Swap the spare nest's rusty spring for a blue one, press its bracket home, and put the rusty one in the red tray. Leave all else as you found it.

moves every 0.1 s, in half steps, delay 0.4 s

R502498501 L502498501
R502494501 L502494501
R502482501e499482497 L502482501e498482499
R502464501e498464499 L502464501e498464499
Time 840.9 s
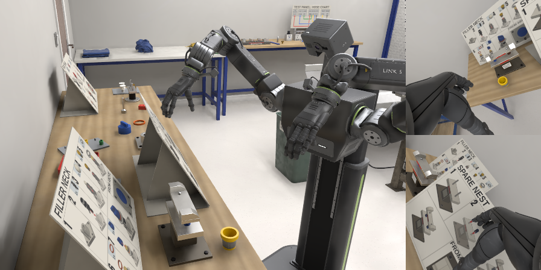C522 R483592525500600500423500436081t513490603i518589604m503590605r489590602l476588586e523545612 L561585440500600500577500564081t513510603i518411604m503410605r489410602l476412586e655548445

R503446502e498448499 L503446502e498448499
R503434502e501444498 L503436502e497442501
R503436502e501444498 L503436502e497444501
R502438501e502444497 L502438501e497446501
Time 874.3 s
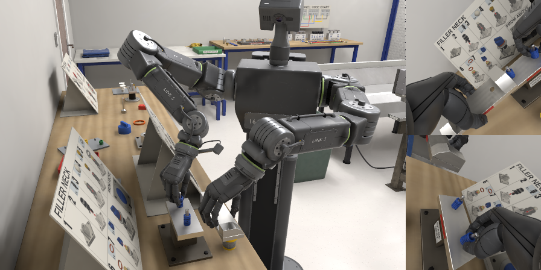C522 R486625444500600500446500416008t513526605i520550606m505544605r491536547l482535542e454539508 L512610404499600500596501529040t513487605i517435605m504434605r489434602l477439591e596572451

Rt500495500i500506500m500508500r500499501l500499501
Rt500492500i500509500m500517500
Rt500494500i500507499m500513500r500498505l500499503
Rt500498500r500499504l500499503
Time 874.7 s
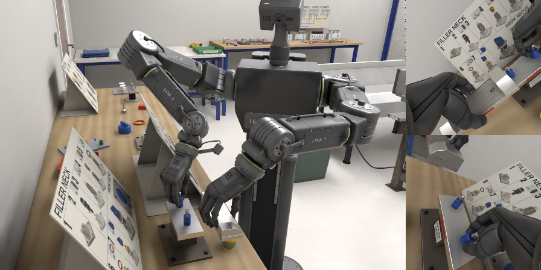C522 R486626444500600500446500416012t513524605i520552606m505546605r491536547l482535542e454540508 L512610405499600500596501529040t512487605i518435605m504434605r490434602l477439591e596572451

Rm500501500l501499505 Lt502476494r500503500
R503492503t500498500i500503500m500502500r500500502
R503472503t500493500i500507500m500507500l500500503
R503448503r500500502 L499496509
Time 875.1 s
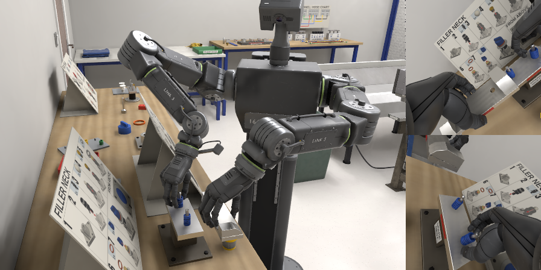C522 R486626444500600500446500416031t513517605i520560605m505561605r492534550l482534545e454540508 L512610404499600500596501529040t512487605i518435605m504434605r490434602l477439591e596572451

R501422502t500496500l500500501e502482518 L489496523500498500500e494492502
R492404503r500500502e495466546 L473496543e491490503
R469396502 L455496566501498502500e484488503
R444398503 L440498584501498502500
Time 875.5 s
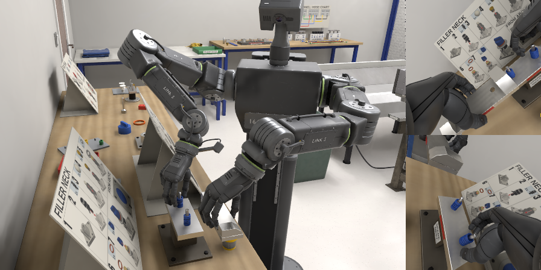C522 R486623444500600500446500416039t513514605i520565605m505565605r492534553l482533549e454539509 L511610404499600500596501529040t513487605i518435606m504434605r490434602l477439591e596572451

R424402501r500500501 L431496596503498501500
R413406500 L428498599503498501500
R408410498 L431508596503498501500
R408412498 L444518583
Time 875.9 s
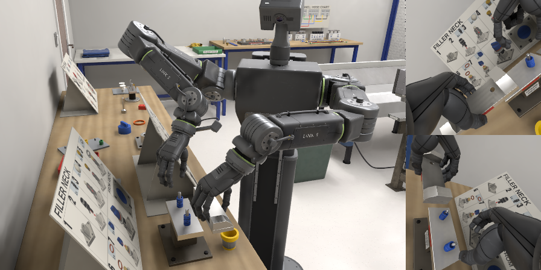C522 R483607444500600500446499416044t513511605i520568605m505568605r492534555l482533550e452534517 L506610412499600500595501530040t513487605i518435606m504434605r490434602l477439591e595570452

R413416498 L465530557501498502500
R420422500 L483534531
R437438501 L496524512
R456454500
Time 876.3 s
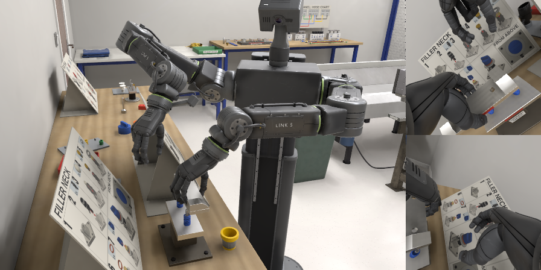C522 R468591444500600500446500416044t513511605i520568605m505568605r492534555l482533550e448534530 L493611429499600501595501531040t513487605i518435606m504434605r490434602l477439591e590568453

R477474502 L503500503
hold
hold
Lt502477495i499513498
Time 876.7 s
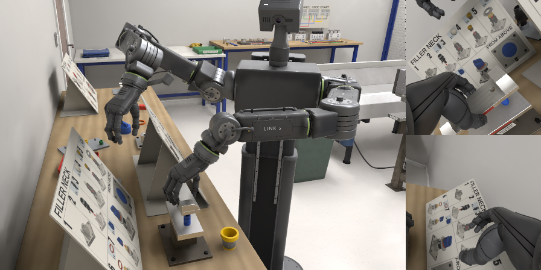C522 R455580443500600500446500416044t513511605i520568605m505568605r492534555l482533550e446536537 L490616434498600502595501532040t513487605i518435606m504434605r490434602l477439591e586571455

hold
L503498501
L503502501501502502500
L504506501501504502500
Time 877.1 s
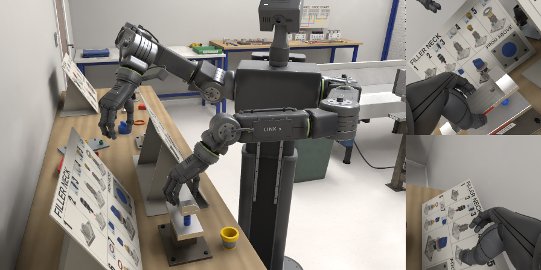C522 R452577443500600500446500416044t513511605i520568605m505568605r492534555l482533550e445536537 L490616434498600502595501532040t513487605i518435606m504434605r490434602l477439591e586571455

L504508501501504502500
L505510502
L503510503
L503508503
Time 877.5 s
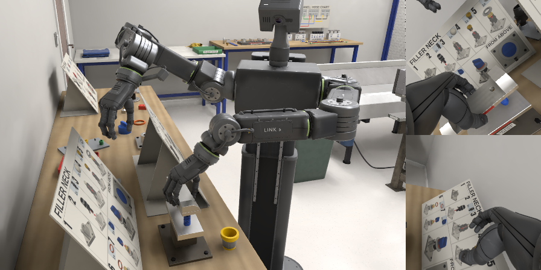C522 R452577443500600500446500416044t513511605i520568605m505568605r492534555l482533550e445536537 L489617434498600502595501532040t514487605i517435606m504434605r490434602l477439591e586571455

hold
hold
R503498501 L503500501
hold
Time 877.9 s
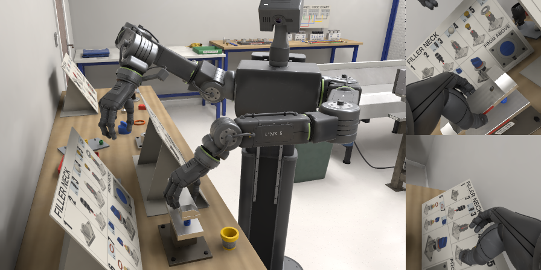C522 R452577443500600500446500416044t513511605i520568605m505568605r492534555l482533550e445536537 L490619434497600502595502530040t514487605i517435606m504434605r490434602l477439591e587573454

hold
L503506503t500484497i500508499m499505499r500502500
L503512503t500496500i500502500m500501500r500501500
Lt500501500i500499500m500499500r500499500l500499500
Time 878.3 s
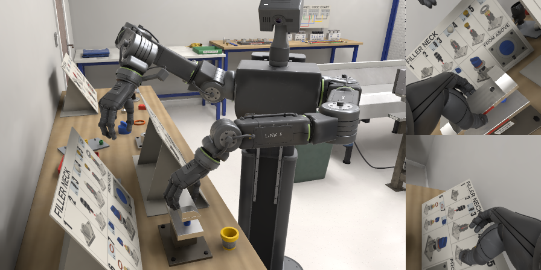C522 R452577443500600500446500416044t513511605i520568605m505568605r492534555l482533550e445536537 L490620434497600502595502530040t514487605i517435606m504434605r490434602l477439591e587573454

L503504501t500501500i500499500m501499500r500498500l500498500
Lt500501500i500498500m500498500r500497500l500497500
L503498503t500502500i500497500m500497500r500497500l500497500
L503490503t500506500i500495500m500494500r500495500l500494500
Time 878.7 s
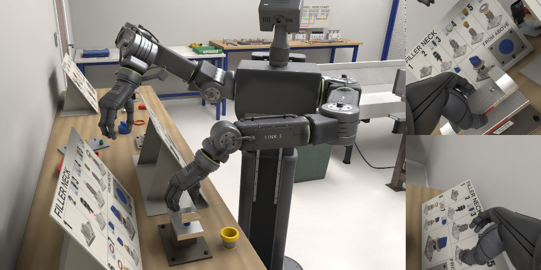C522 R452577443500600500446500416044t513511605i520568605m505568605r492534555l482533550e446536537 L490621434497600502595502530042t513488605i517434606m504434605r490434602l477439591e587574454

L501482504497502497500t499505500m500496500r500497500l500491500
L501476504t499502500m499498500
L501476504496502495500l500497500
L503482503l500498500
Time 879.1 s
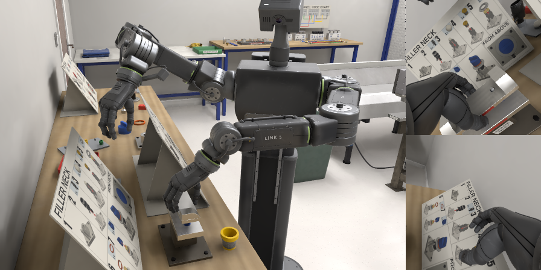C522 R452577443500600500446500416044t513511605i520568605m505568605r492534555l482533550e446536537 L490621434497600502595502530047t514490605i517431606m504431605r489431602l477436591e587574454

hold
hold
hold
Lt500499500i500501500m500503500r500503500l500504500
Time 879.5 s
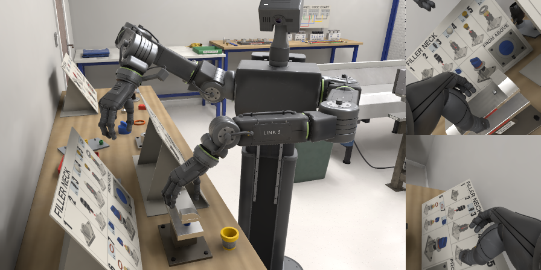C522 R452577443500600500446500416044t513511605i520568605m505568605r492534555l482533550e445536537 L490618434500600500596500529053t513494605i518428606m503428605r489428602l477428591e586572455

Lt500493500i500506500m500508500r500508500l500509500
Lt500490500i500510500m500512500r500512500l500512500
Lt500490500i500510500m500512500r500512500l500510500
Lt500490500m500505500r500505500l500505500
Lt500496500i500507500m500504500r500503500l500503500
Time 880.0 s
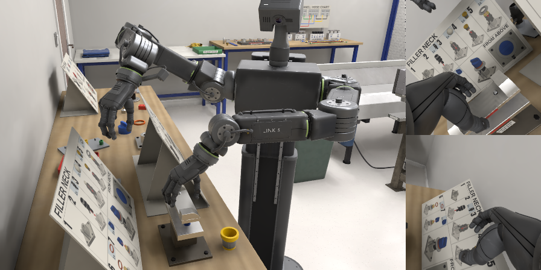C522 R452577443500600500446500416044t513511605i520568605m505568605r492534555l482533550e446536537 L490617434500600500596500529051t513493605i518429606m503430605r489430602l477429592e586572455

Lt500496500
Lt500495499i500505499m500503500
Lt500498500i500501500m500501500
L503502501
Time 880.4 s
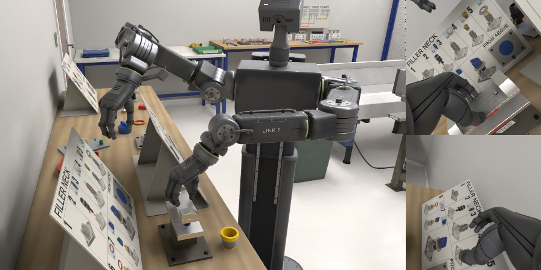C522 R452577443500600500446500416044t513511605i520568605m505568605r492534555l482533550e446536537 L490617434500600500596500529028t513481605i517439606m503441605r489441602l477440592e586572455

L501508502t500501500i500499500
L501510502
L503512503
L503516503
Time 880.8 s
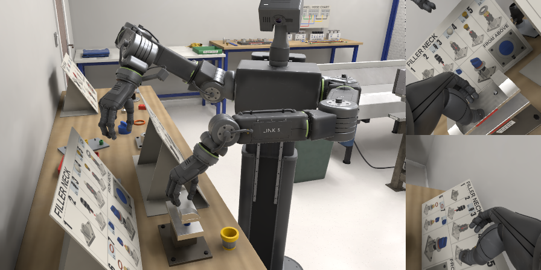C522 R452577443500600500446500416044t513511605i520568605m505568605r492534555l482533550e446536537 L490617434500600500596500529021t513477605i517445605m503444605r489443602l477441592e586572455

L503520503
L503524501500500500500
L501526502
L503526501
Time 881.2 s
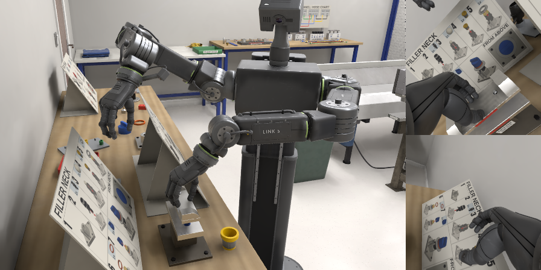C522 R452577443500600500446500416044t513511605i520568605m505568605r492534555l482533550e446536537 L490618434500600500596500529022t513478604i517444605m503444605r489443602l477441592e585572455

Li501500500m501500500
hold
hold
L501526502500500500500t500496500i500502500m500501500
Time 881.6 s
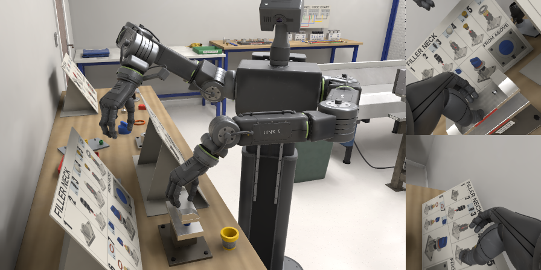C522 R452577444500600500446499416044t513511605i520568605m505568605r492534555l482533550e446536537 L490618434499600500596501529022t512478604i517443605m503443605r489443602l477441592e585573455

Lt501489498i500506499m500503499
Lt502482495i499510498m500505499
L501522502t502481494i500510497
L500510500t501489497i500504499m500498500r500496500l499496501
L503494501t499514502i500492501m500487501r500490500l500490501
L508490504t499530505i500482502m500485502r500487500l500488500
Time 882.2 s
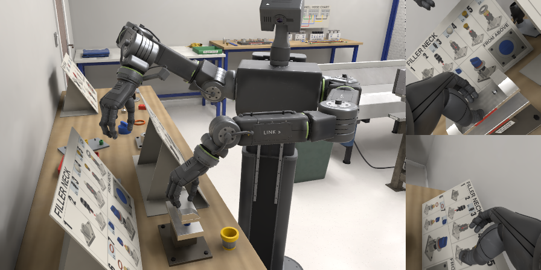C522 R452577444500600500446499416044t513511605i520568605m505568605r492534555l482533550e446536537 L490618434499600500595501530021t513477604i518443605m504445605r489443602l477441592e585573455

L508490504t499527503i500480501m500483501r500489500l500489499
Li500486500m500489500r500493500
Lt500506500i500496500m500494500
Ll500499500
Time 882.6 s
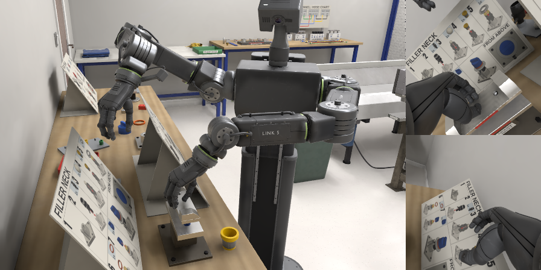C522 R451577443500600500446500416044t513511605i520568605m505568605r492534555l482533550e446536537 L489618434499600500596501530018t513473603i517443605m504441605r489436602l477434593e586573455

Li500502500
hold
hold
L503506503
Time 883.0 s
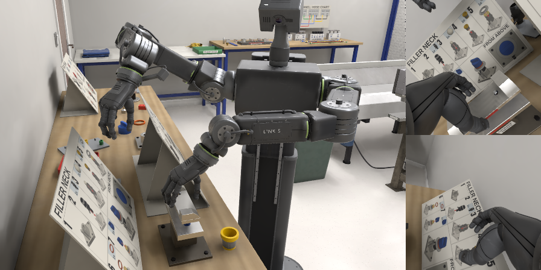C522 R452577443500600500446500416044t513511605i520568605m505568605r492534555l482533550e446536537 L489618434499600500596501529055t513494605i517426605m504427605r489427602l477426592e586572455

L503516503
L503522501e497506503
L503520501
L503512501
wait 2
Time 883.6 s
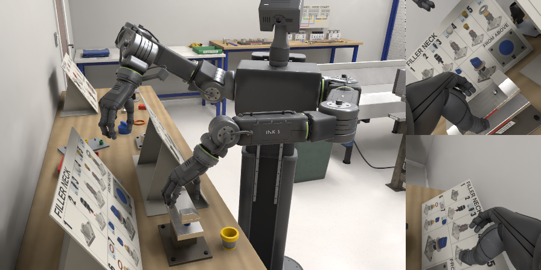C522 R452577443500600500446500416044t513511605i520568605m505568605r492534555l482533550e446536537 L489619434499600500596501529054t513494605i517427605m504427605r489427602l477425592e586573455

L503500503
hold
Lt500498500i500503500m500503500r500503500l500502500
Lt500496500i500505500m500505500r500505500l500504500
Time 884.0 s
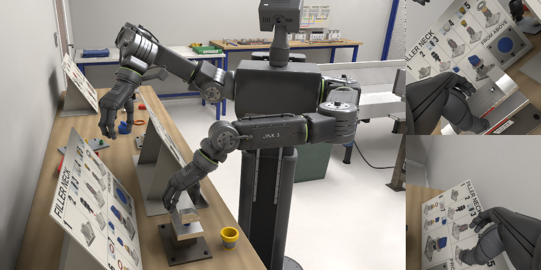C522 R452577443500600500446500416044t513511605i520568605m505568605r492534555l482533550e446536537 L489621434499600500596501529054t513494605i517427605m504427605r489427602l477425592e586573455

Lt500496500i500505500m500505500l500504500
Lt500496500i500505500m500505500r500505500l500504500
Lt500496500i500504500m500504500r500504500l500504500
Lt500496500
Lm500501500r500505500l500505500
Lt500489498i500506499m500503499
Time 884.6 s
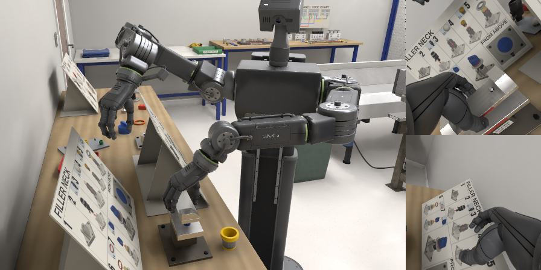C522 R452577443500600500446500416044t513511605i520568605m505568605r492534555l482533550e446536537 L489622434499600500596501529047t513491605i517432605m504431605r489431602l477429592e586573455

Lt501480497i500510499m500505499r500503499
Lt501479496i500511499r500504499
Lt502478496i500512498m500507499l500503500
L503494501r500503499
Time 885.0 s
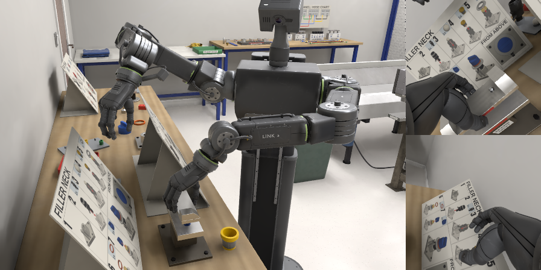C522 R452577443500600500446500416044t513511605i520568605m505568605r492534555l482533550e446536537 L489622434499600500596501529043t513489605i517434605m504434605r489435603l477435592e586573455

L503492501t501480496
Lt501481496i500510498
L503492503t501484498i500509499m500505499r500502500
Lt500486498i500507499m500504499
Lt500487498
Lt500489499i499506499m500504499r501502500
Rt500497500i500503500m500502500 Lt500492499i500504499m500503499r500501500
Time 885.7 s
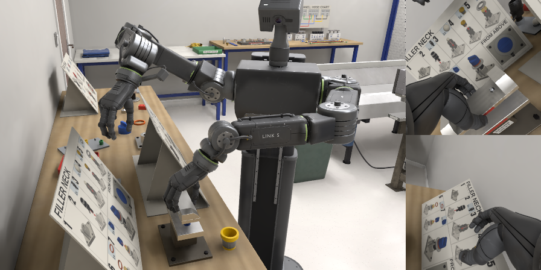C522 R452577443500600500446500416044t513511605i520568605m505568605r492534555l482533550e446536537 L489621434500600500596500529040t513488605i518436605m504435606r489435602l477439592e586573455

Rt500491500i500508500m500508500 L503496503t500497500i500501500m500501500
Rt500486500i500513500m500513500 L505500502t500501500i500499500m500499500r500499500l500499500
Rt500485500i499512501m500515500 Li500499500m500499500r500498500l500498500
Ri499510500 Lt500502500i500498500m500498500r500498500l500497500
Lt500502500i500498500m500498500r500497500l500497500
L503498501t500505500i500494500m500494500r500495500l500493500
L503480501t500509500i500490500m500490500r500490500l500487499
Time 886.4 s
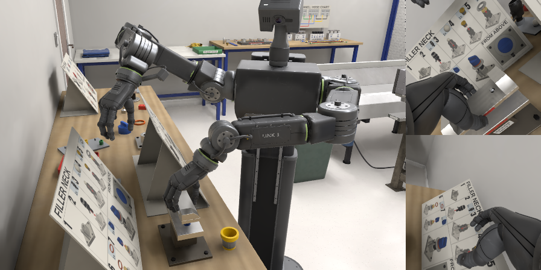C522 R452577443500600500446500416060t513503605i520576605m505575605r492534555l482533550e446536537 L489621434499600500596501529043t513490605i518434606m504434606r489435602l477439592e586573455

L503456503t500513500i500486500m500486500r500486500l500484497
L506428504t500512499i500488500m500487499r500486500l500487496
L515408506i500492499l500492497
L541406513l500495498
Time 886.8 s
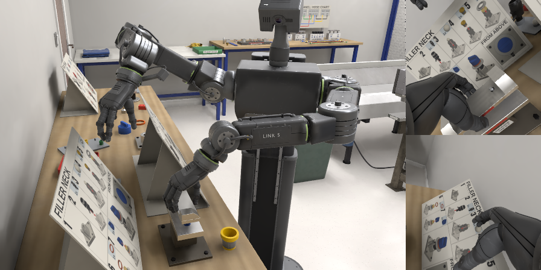C522 R452577443500600500446500416079t513494604i519585605m505585605r492534555l482533550e446536537 L490621434499600500596501529049t513492605i518431606m504431606r489431602l477435592e586573455

L569416523i500499500e571450484
L592430527e589450482
L597442530e590458486
L583456526e575474491
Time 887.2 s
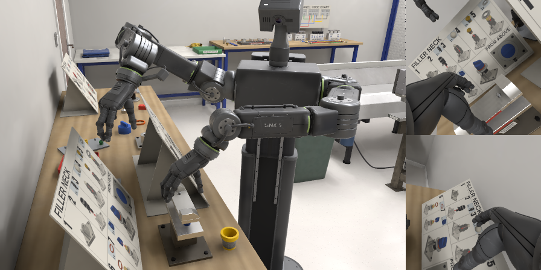C522 R452577443500600500446500416079t513493604i519585605m505585605r492534555l482533550e446536537 L490611434499600500596501530078t513506604i518415606m504416605r489415603l477417589e587569455

L562468521
L536482513
hold
hold
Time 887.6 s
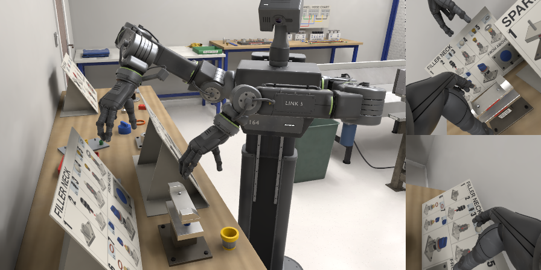C522 R452577443500600500446500416079t513493604i519585605m505585605r492534555l482533550e446536537 L503598438499600499596501530080t513507604i518414605m504415605r489414603l477415587e601560452

hold
hold
hold
hold
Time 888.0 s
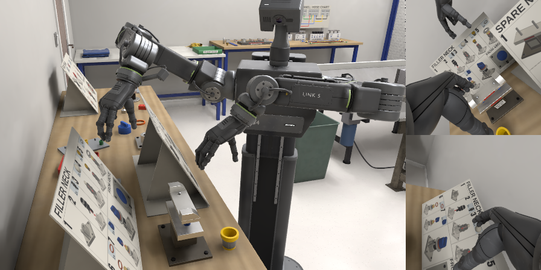C522 R452577443500600500446500416079t513493604i519585605m505585605r492534555l482533550e445536537 L511594440499600500596501530080t513507604i518414605m504415605r489414603l477415587e608558451

hold
hold
hold
hold
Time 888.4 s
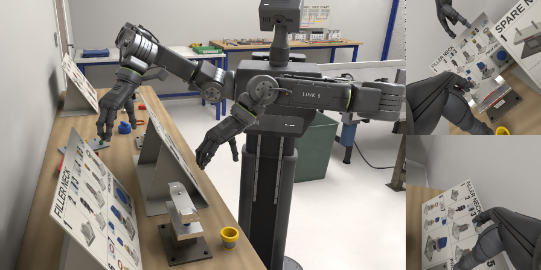C522 R452577443500600500446500416079t513493604i519585605m505585605r492534555l482533550e445536537 L511594440499600500596501529080t513507604i518414605m504415605r489414603l477415587e608558451

hold
hold
hold
hold
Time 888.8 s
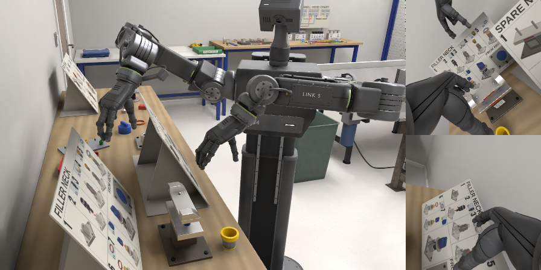C522 R452577443500600500446500416079t513493604i519585605m505585605r492534555l482533550e445536537 L511594440499600500596501529080t513507604i518414605m504415605r489414603l477415587e608558451

done
